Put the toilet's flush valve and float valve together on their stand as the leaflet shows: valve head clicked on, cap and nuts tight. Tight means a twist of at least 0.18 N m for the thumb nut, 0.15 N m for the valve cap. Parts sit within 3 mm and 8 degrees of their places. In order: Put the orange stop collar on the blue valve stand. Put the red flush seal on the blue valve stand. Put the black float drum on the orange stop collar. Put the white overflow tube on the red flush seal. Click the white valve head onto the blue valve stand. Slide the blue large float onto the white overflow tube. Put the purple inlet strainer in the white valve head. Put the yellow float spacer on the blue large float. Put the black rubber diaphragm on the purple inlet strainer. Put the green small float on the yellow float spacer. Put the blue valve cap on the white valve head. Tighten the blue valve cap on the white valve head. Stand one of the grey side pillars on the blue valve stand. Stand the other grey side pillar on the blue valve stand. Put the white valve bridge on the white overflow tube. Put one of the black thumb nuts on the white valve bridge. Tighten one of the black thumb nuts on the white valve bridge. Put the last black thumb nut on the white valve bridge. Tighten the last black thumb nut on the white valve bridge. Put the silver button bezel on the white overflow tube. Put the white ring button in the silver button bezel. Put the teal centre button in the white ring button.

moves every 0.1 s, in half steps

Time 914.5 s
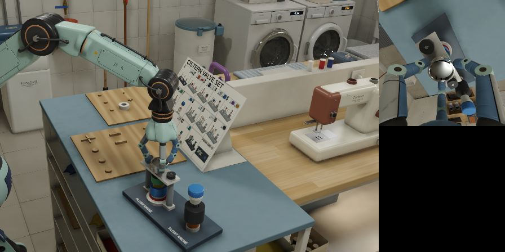C527 R489679535499600500594501466055t500463646i531518646m470517647e408591551

Rt500499500i502501500m497502500
hold
hold
hold
R500494498
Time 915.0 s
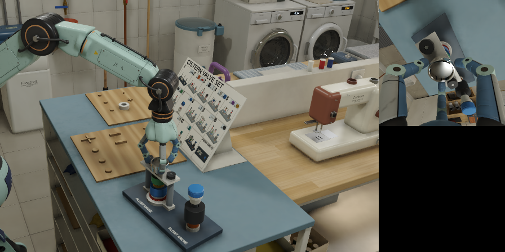C527 R489679535499600500594501466059t500462646i532519646m467519647e408591551

R500486498
R500476498
R500470502
R498462508
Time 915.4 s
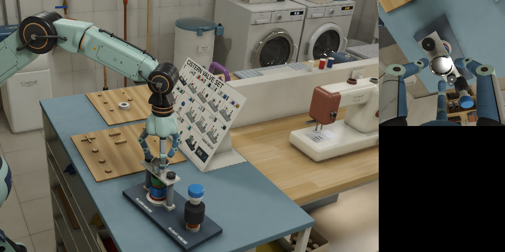C527 R489673535500600500594500466059t500462646i532519646m467519647e407590551

R496458518
R488468538
R480488559
R476502579
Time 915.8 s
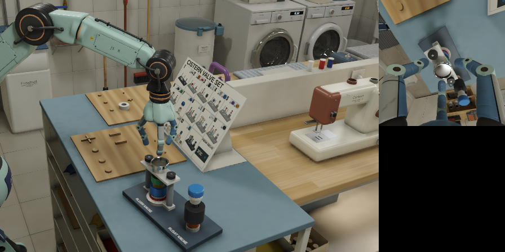C527 R486668545500600500594500466059t500462646i532519646m467519647e403585555

R475508587
R472510590
R470512590
R470510588
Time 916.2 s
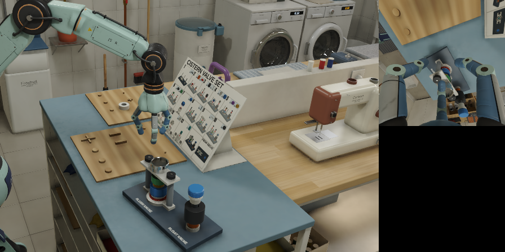C527 R481670563500600500594500466059t500462646i532519646m467519647e399581564

R474508589
R473512595
R471514594
R471514596
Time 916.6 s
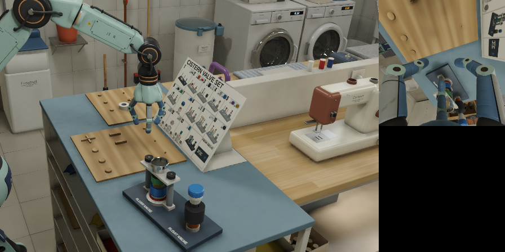C527 R475673585500600500594500466059t500462646i532519646m467519647e395579572

R468516598
R468516598
R469516594
R469518596
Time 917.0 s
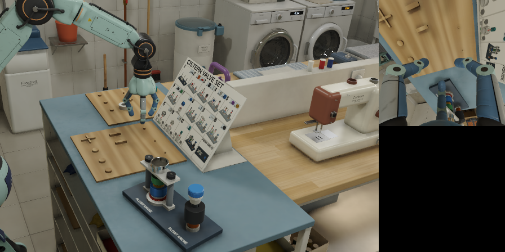C527 R468677607500600500594500466059t500462646i532519646m467519647e393579580

R471518596
R471516594
R470514590
R470514590
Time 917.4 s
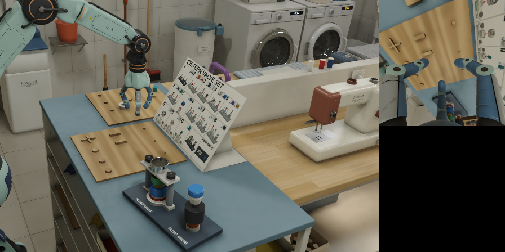C527 R462680628500600500594500466059t500462646i532519646m467519647e392581589

R471514592
R473514595
R473516593
R472514590
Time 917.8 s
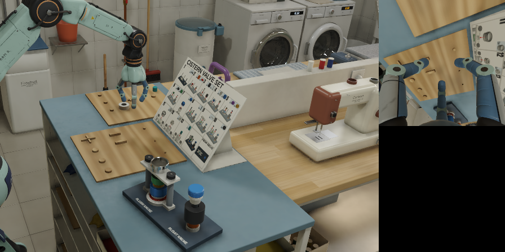C527 R456683648499600499594500466059t500462646i532519646m467519647e392586599

R468514587
R468516589
R469520592
R470524588
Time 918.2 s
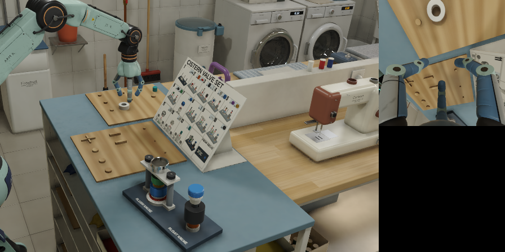C527 R450687668499600499594500466059t500462646i532519646m467519647e392593610

R474526580
R477528573
R481528564
R485528556
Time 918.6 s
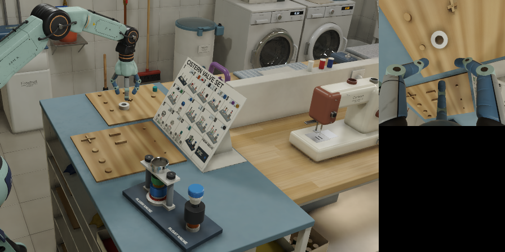C527 R445693684499600500594500466059t500462646i532519646m467519647e392603620

R486528548
R488528538
R490526531
R491522523
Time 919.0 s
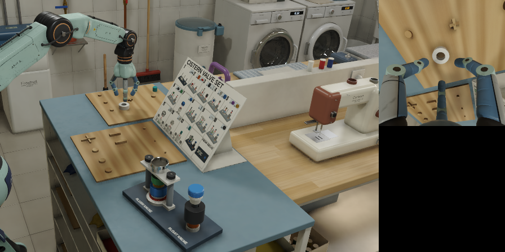C527 R443699692499600500594501466059t500462646i532519646m467519647e391611625

R493516517
R495508513
R495506507
hold
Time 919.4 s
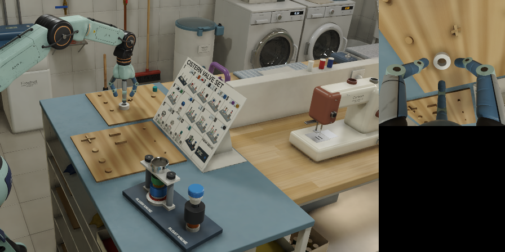C527 R441701694499600500594501466059t500462646i532519646m467519647e391614627

hold
hold
R502504500i499500500m502499499
R502510502
R500516502t500504499i495497499m506497498
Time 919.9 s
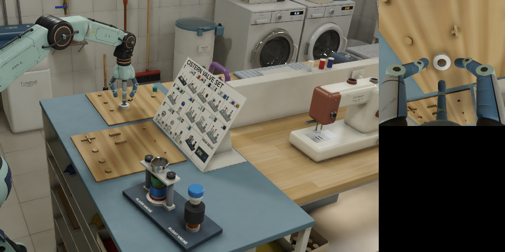C527 R442702694499600500594501466059t500462646i532519646m468518646e391615628

R500522500t500500501i500500501m500501500
R500526500t500504499i495497499m504498499
R500528502t500500501i501501500m498501501
R500524502
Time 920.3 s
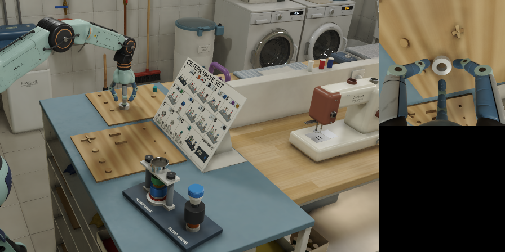C527 R442707694499600500594501466051t500465646i529517646m471517646e392617628

R498518500
R498512500
R500510500
hold
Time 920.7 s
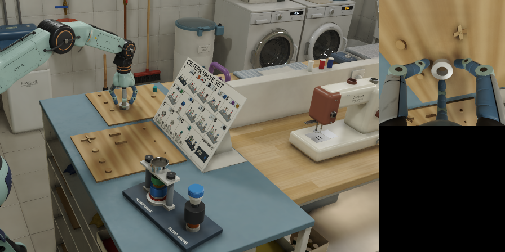C527 R441710694499600500594501466055t500464647i530518646m469518646e392618629

hold
Rt500506499i497498500m504498500
hold
Rt500506499m504498500
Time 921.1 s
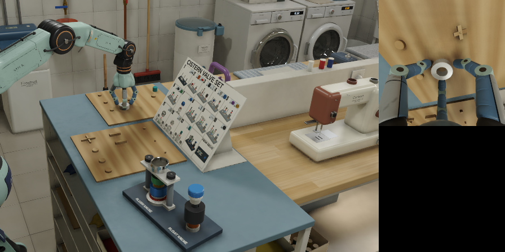C527 R442711694499600500594501466049t500468646i529517646m472517646e392619629

Rt500504500i497498500m504498500
Rt500504500i497498500m504498500
Rt500504500m504497500
Rt500499500i501500500m500499500
Rt500504499i495497499m506496498
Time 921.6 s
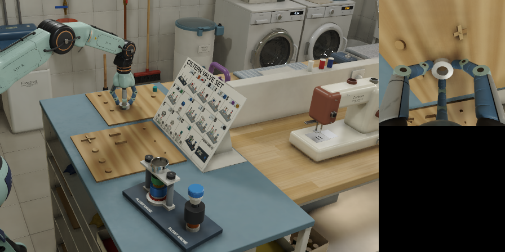C527 R442711694499600500594501466043t500472647i527515646m475515647e392618629

Rt500509497i489493496m511493495
Rt500513495i485491494m515491493
Ri486492494
hold
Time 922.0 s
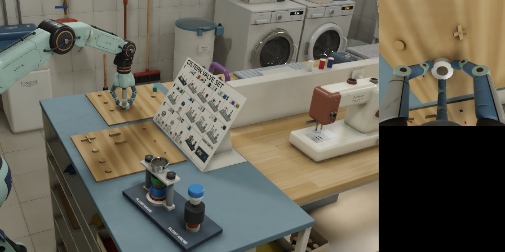C527 R442711694499600500594501466040t500473646i525514646m476514646e392619629

R500494500t500511496m513492495
R500488500
R498480500
R498472500
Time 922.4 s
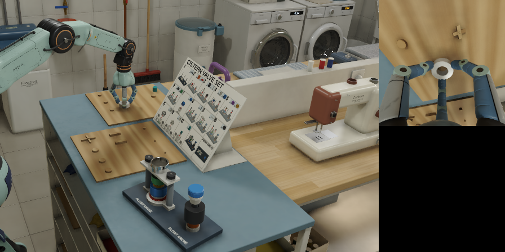C527 R441708694500600500594501466040t500473646i525515646m476514646e392617629

R500462498
R503454495
R507448483
R510446469
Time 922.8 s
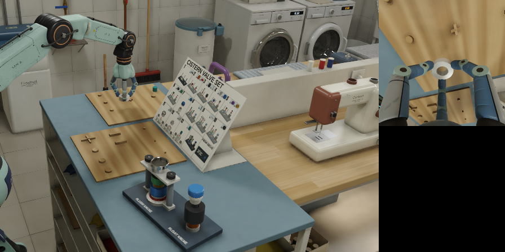C527 R442699693500600500594500466040t500473646i525515646m476514646e391612626

R514458448
R520472429
R523478415
R525480407
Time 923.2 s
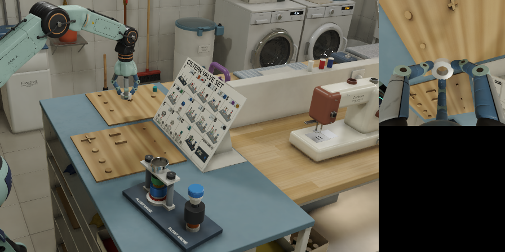C527 R446691678500600501594501466040t500473646i525515646m476514646e391599617

R527480405
R531480408
R531480406
R531480406
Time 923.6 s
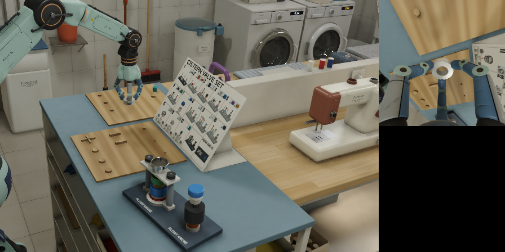C527 R452687658500600501594501466040t500473646i525515646m476514646e392589605

R533478405498500500500
R533478407
R529482408
R526484409
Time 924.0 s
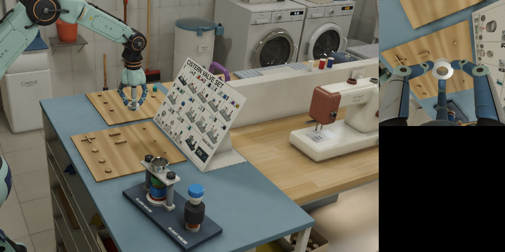C527 R458683637500600500594500466040t500473646i525515646m476514646e392583594

R527484407
R527484407
R533484409
R534484409
